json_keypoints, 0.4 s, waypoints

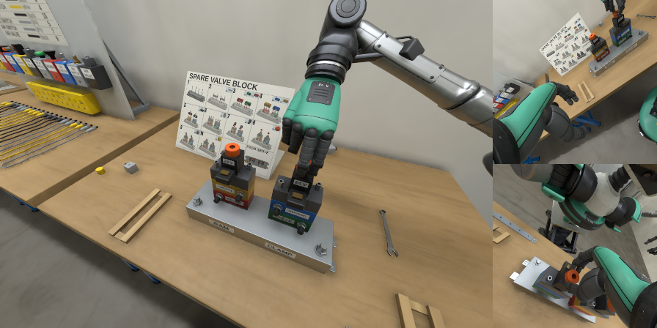R 410 -153 227, 0 1 -100, -87 49 1, 23, tips 15 29 124, 23 66 125, 7 68 125, -10 43 56, -22 41 51. L 269 329 303, -1 0 -100, -86 50 1, 55, tips 15 -12 124, 24 -81 125, 6 -82 126, -9 -40 66, -22 -39 59. Base. Camera 184 -10 428, 75 -10 -65, -11 -99 2
{"right": {"points": [410.3, -154.5, 347.4, 428.8, -163.7, 227.2, 391.0, -142.8, 227.6], "thumb": [14.5, 28.9, 123.6], "index": [23.2, 66.5, 125.1], "middle": [6.6, 67.7, 124.7], "ring": [-9.6, 42.5, 56.1], "little": [-21.6, 41.4, 51.3]}, "left": {"points": [269.6, 329.2, 422.6, 236.5, 348.2, 302.9, 300.9, 310.6, 302.4], "thumb": [14.9, -11.8, 124.2], "index": [23.6, -80.8, 125.1], "middle": [5.9, -81.7, 125.5], "ring": [-9.4, -39.8, 65.8], "little": [-21.6, -39.3, 59.1]}, "base": [0.0, 0.0, 0.000]}

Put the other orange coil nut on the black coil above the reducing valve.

{"right": {"points": [408.3, -153.9, 347.1, 417.2, -163.7, 227.0, 399.4, -141.7, 227.2], "thumb": [18.1, 55.9, 113.5], "index": [21.7, 52.0, 120.1], "middle": [6.2, 54.3, 119.6], "ring": [-9.7, 42.8, 55.9], "little": [-21.3, 41.5, 52.0]}, "left": {"points": [269.8, 329.1, 422.7, 236.6, 348.1, 303.0, 301.0, 310.5, 302.4], "thumb": [14.8, -11.4, 124.2], "index": [23.6, -81.4, 125.1], "middle": [6.0, -82.1, 125.5], "ring": [-9.4, -39.9, 65.3], "little": [-21.5, -39.3, 59.1]}}
